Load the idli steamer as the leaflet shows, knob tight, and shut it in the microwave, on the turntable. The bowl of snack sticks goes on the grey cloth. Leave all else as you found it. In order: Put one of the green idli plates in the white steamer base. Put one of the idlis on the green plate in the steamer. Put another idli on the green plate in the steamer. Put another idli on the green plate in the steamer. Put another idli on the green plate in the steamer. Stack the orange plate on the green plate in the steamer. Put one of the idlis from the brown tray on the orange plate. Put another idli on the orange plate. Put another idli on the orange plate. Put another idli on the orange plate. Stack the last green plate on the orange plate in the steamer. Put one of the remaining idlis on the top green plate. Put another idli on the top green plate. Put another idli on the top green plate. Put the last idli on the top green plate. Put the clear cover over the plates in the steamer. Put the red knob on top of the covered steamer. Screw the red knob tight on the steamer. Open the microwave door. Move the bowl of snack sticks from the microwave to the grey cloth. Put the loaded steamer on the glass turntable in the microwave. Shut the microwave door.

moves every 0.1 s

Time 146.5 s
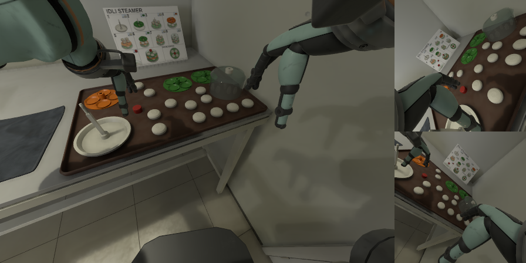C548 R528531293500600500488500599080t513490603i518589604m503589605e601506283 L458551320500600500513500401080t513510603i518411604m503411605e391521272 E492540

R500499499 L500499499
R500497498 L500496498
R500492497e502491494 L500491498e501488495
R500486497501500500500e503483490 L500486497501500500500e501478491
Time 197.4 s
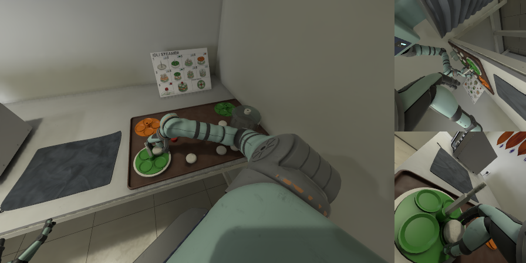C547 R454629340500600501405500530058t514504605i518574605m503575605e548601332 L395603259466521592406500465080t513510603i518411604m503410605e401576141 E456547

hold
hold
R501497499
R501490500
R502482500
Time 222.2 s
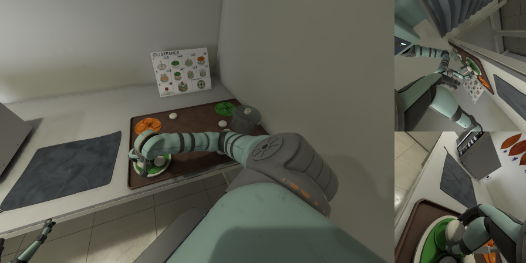C547 R444625321504599514405500532043t513510605i518566605m503566605e531603331 L395603259466521592406500465080t513510603i518411604m503410605e401575141 E456547

R503515501
R503510499t500510499i499494499m501497500
R502505498t500503500i500498500m500499500
R501502499t500499500i500501500m500501500
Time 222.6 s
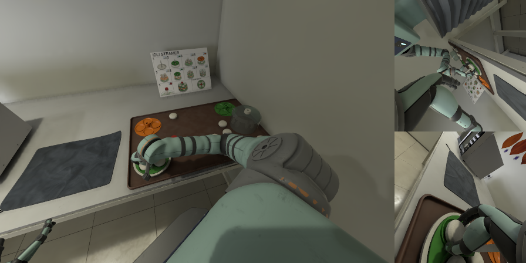C547 R444629320504599514405500532045t513509605i518567605m503566605e533605330 L395603259466521592406500465080t513510603i518411604m503410605e401575141 E456547

Rt500499500i500501500m500501500
Rt500498500i500502500m500502500
Rt500498500i500503500m500503500
Rt500495500i500507500m500506500
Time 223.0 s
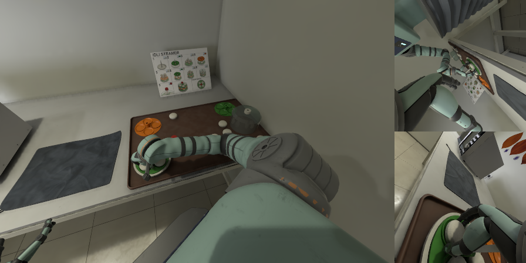C547 R444630320504599514405500532050t513507605i518570605m503569605e533605329 L395603259466521592406500465080t513510603i518411604m503410605e401575141 E456547

Rt500495500i500507500m500507500
hold
Rt500499500
hold
R502497499
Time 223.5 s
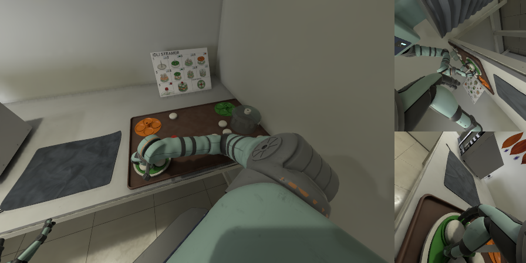C547 R444630320504599514405500532060t513503605i518576605m503575605e533605329 L395603259466521592406500465080t513510603i518411604m503410605e401575141 E456547

R502490499
R501482499
R501477500499500500500
R500474502498502501500t500502500i500497500m500497500
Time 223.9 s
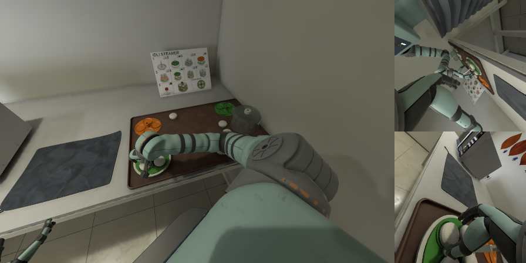C547 R444625320504599513405500532060t513503605i518576605m503575605e531603331 L395603259466521592406500465080t513510603i518411604m503410605e401575141 E456547

R494476510496505501500t500505500i500495500m500495500
R486479521494507502500i500495500
R479486532492509504500t500501500i499500500m501500500
R475492540490511505500t500504500i499497500m500498500
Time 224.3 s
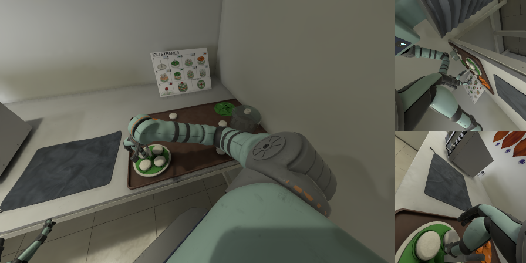C547 R438615329501600503409500541051t513507605i518571605m503571605e526599334 L395603259466521592406500465080t513510603i518411604m503410605e401575141 E456547

R479498546489512506500t500501500i500498500
R485503550490513507500t500503500m500499500
R492506552491513508500t500508500i500495500m500497500
R498509553491513508500t500501500i500499500m500499500
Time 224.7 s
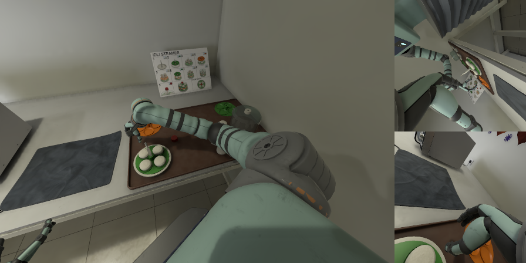C547 R430616349492599487418501558046t513511605i518569605m503570605e523596335 L395603258466521592406500465080t513510603i518411604m503410605e402575141 E456547

R502510554491514508500t500498500i500501500
R503511555491514509500m500501500
R503511554492513510500t500498500
R502510552493513510500
